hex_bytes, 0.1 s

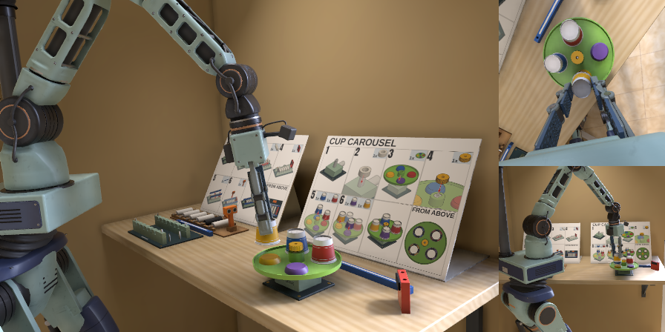R 16 233 854, 13 99 -1, -11 0 -99, 39. Base. Camera 1171, -1 14 99, 100 7 0

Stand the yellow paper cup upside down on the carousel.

800800800800800800B92800800800
